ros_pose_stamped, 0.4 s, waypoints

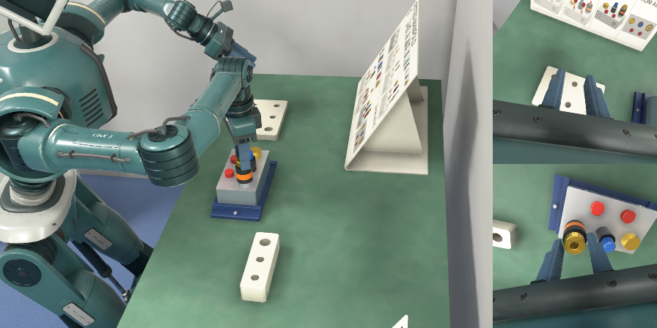R 434 -94 987, 1 0 -100, -22 98 0, 34. L 469 274 1032, 76 -8 -64, -11 -99 0, 28. Base. Camera 460 -1263 1799, -1 82 -58, 100 -4 -8
right_pose: {position: {x: 0.4335, y: -0.0940, z: 0.9872}, orientation: {x: -0.109, y: 0.994, z: 0.000, w: 0.003}}
right_gripper: {position: 0.0338}
left_pose: {position: {x: 0.4690, y: 0.2744, z: 1.0316}, orientation: {x: 0.906, y: -0.049, z: 0.421, w: 0.021}}
left_gripper: {position: 0.0280}
base: {forward: 0.0000, left: 0.0000, turn_left: 0.000}

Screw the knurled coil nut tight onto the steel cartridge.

right_pose: {position: {x: 0.4333, y: -0.0941, z: 0.9871}, orientation: {x: -0.440, y: 0.898, z: 0.000, w: 0.003}}
right_gripper: {position: 0.0148}
left_pose: {position: {x: 0.4692, y: 0.2742, z: 1.0316}, orientation: {x: 0.905, y: -0.049, z: 0.421, w: 0.021}}
left_gripper: {position: 0.0275}
